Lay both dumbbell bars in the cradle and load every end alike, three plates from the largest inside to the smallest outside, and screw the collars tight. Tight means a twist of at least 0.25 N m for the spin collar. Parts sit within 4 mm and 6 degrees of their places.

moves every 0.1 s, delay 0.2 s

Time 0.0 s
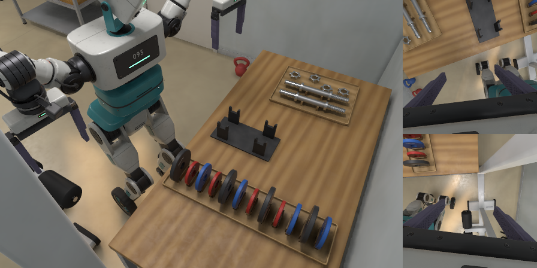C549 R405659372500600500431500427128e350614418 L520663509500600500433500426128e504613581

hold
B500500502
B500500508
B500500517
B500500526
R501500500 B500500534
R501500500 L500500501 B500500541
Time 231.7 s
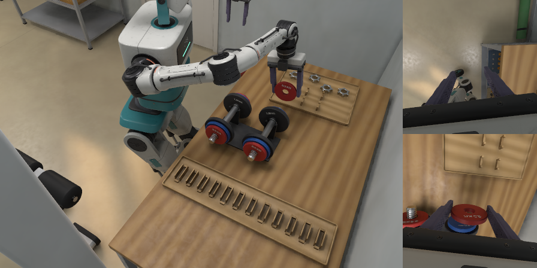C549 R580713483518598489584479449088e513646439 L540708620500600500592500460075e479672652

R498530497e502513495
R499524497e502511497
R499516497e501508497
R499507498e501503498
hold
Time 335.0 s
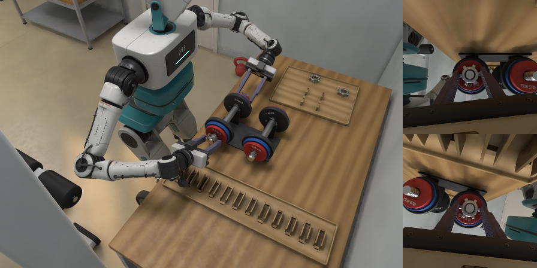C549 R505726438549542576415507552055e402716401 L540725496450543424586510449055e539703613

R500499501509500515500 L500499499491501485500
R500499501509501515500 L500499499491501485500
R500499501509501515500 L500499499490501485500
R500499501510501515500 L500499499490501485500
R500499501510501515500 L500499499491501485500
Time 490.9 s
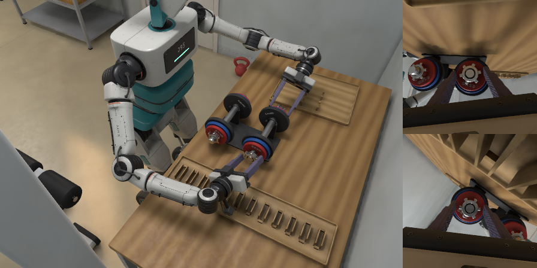C549 R540725418560523576425548545070e432715399 L574725475445551434583525450070e557703569

hold
R499500500500500501460 L500500500500500499460
R499500500500500500460 L500500500500500499460
R500499500500500500460 L500500500500500500460
L500501500500500500460
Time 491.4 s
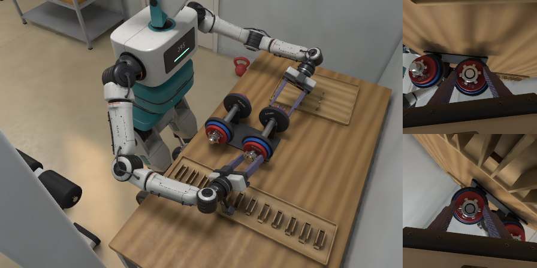C549 R540725418561523576426550545070e432715399 L574725475444551435583527451070e557703569

R500500500500500500460 L500500500500500500490
R500500500500500500490 L500500500500500500490
R500500500501500501490 L500500500499500500490
R500501500502500503490 L500500500498500497500
R500501500504500507500e503495496 L501500500496500493500
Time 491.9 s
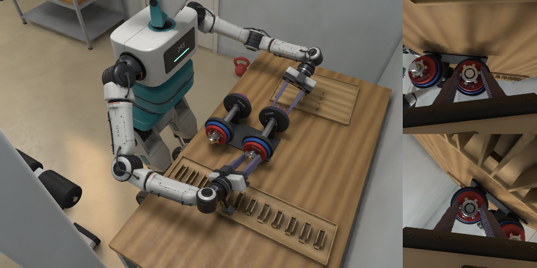C549 R540725418561523576426550545055e432715399 L575725475444551435583527451055e557703569

R500501500507500511500e505493495 L501500500493500489500
R500500500508500513500 L501500500492500487500
R500500500508500514500 L501500500492500486500
R500501500509500515500 L501500500491500486500
R500500501509500515500 L501500500491500486500
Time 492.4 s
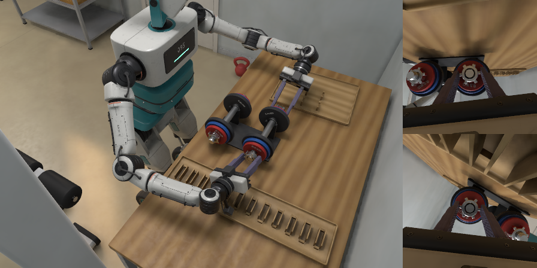C549 R540725418556524579418531549055e436712397 L575725475454553429586506449055e554706577

R500500501508500514500 L501500500491500486500e490510514
R500500501508500514500 L501500499491500486500
R500500501509500515500 L501500499491500486500
R500500501509500515500 L501500500491500486500
R501500500508500514500 L501500500491500486500
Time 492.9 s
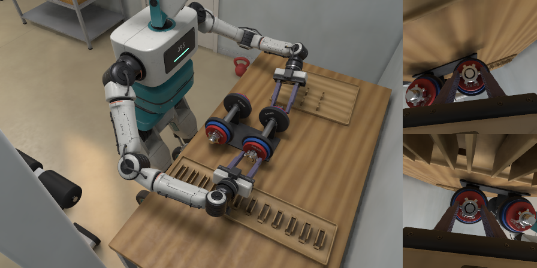C549 R540725418549526583414498551055e441708397 L575725475469551420583473451055e549711585

R501500500508500514500 L501500500491500486500
R501500500509500514500 L501500500491500486500
R501500500509500514500 L501500499492500486500
R501500500508500514500 L501500499492500487500
R501500501506500511500 L501500500493500489500
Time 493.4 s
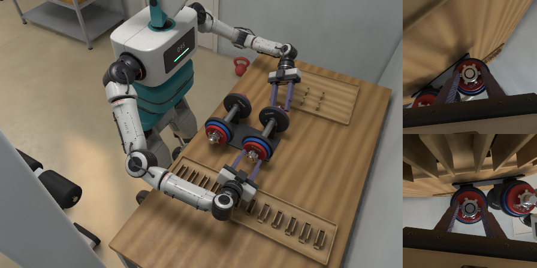C549 R540725418542524587419466548055e448706397 L575725475482543412571444458055e543716592

R501500501504500507500 L501499500495500492500
R501500500502500504500
hold
hold
R501500500500500499515 L501500500500500500515
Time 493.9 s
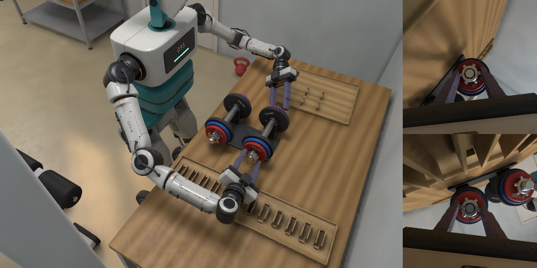C549 R540725418538522590426449544055e451705398 L575725475488537408562430464055e539718595

hold
hold
L500500500
R500500500499500499500 L499500500500500501500
R499500500498500497500 L499500500502500504500
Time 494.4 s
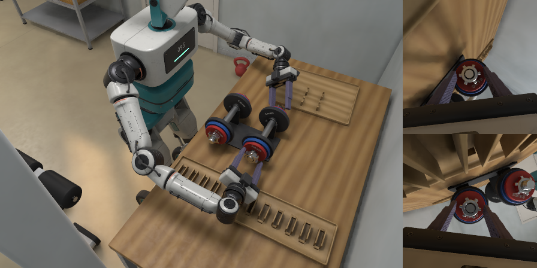C549 R540725418539522590426450544070e452705398 L575725475488537408561430464070e539718595

R499500500496500493500 L500500500504500507500
R500500499494500489500 L500501500507500511500
R500500499492500487500 L499501500508500513500
R500500500491500486500 L498500500509500514500
R500500500491500485500 L499500500509500515500
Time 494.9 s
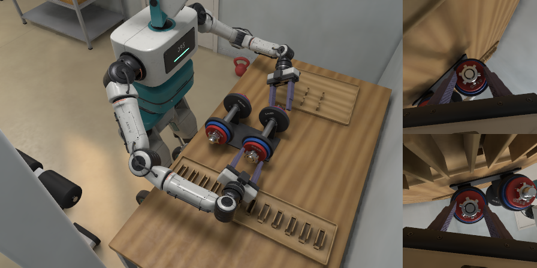C549 R540725418542524587419466548070e447706397 L575725475482543412571444458070e543715592

R500500499492500485500 L499501500509500515500
R500501499492500486500e488503498 L499501500508500514500
R500501500492500486500 L500500501508500514500
R500500500492500486500 L500499501509500514500
R501500500492500485500 L500499500509500514500
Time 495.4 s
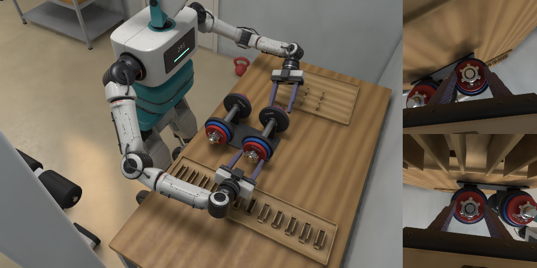C549 R540725418549526583414499551070e441709397 L575725475468550420583474451070e550711585

R501500500491500485500 L500501500509500514500
R500500500491500486500 L499501501509500514500
R500500500492500486500 L499500500509500514500
R500500499492500486500 L500499500508500514500
R500500499492500486500 L500500500508500514500
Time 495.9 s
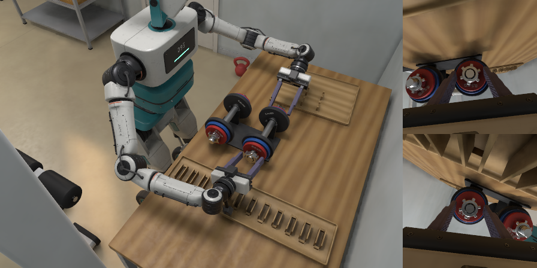C549 R540725418557525579418531549070e435712398 L574725475454553429586507449070e554706575

R500500500494500489500 L499500500507500511500
R500499500496500493500 L499500500505500507500
R500499500498500496500
hold
L500500500500500500500
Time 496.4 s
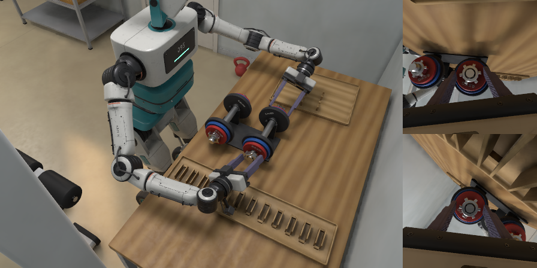C549 R540725418561522576426550545070e432715399 L574725475444551434583527451070e557703569

R500500500500500500460 L500500500500500500460
R500500500500500500460 L500500500500500500460
R500500500500500500460 L500500500500500500460
L500500500500500500460
L499500500500500500490
R500500500500500500460 L499500500500500500490
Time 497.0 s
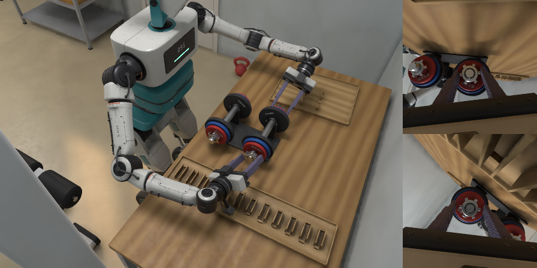C549 R540725418561522576426550545055e432715399 L574725475445551434583527451055e557703569

R500500500501500501490 L500500500500500499490
R500500500502500504490 L500500500498500497500
R500500500504500507490 L500501500496500493500
R500500500506500510500 L500501500493500489500
R500500500508500513500 L500501500492500487500
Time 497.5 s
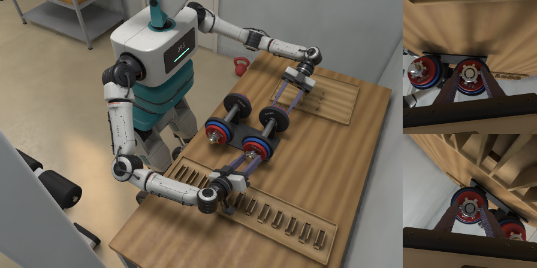C549 R540725418560523577423544546055e433714399 L574725475448552433584521450055e556704571

R500500500509500515500 L500501500492500486500
R500500501509500515500 L501501499492500486500
R500500501508500514500 L501501499491500486500
R500500501509500514500 L501501499491500486500
R500500501509500514500 L501501499492500486500
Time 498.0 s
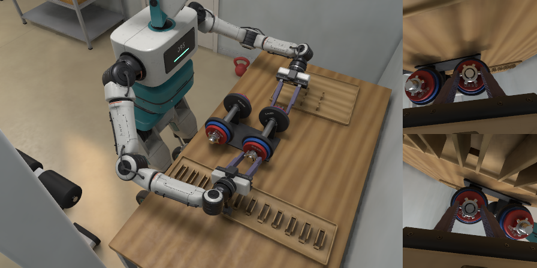C549 R540725418553526581415514551055e438711397 L574725475462552424586489450055e552708581

R500500501508500514500 L501501499492500486500
R500500501509500514500 L501501499491500486500
R500500501509500515500 L501501498491500485500
R500500501508500515500e510492498 L502501499492500485500
R500500501508500514500 L502501499492500486500
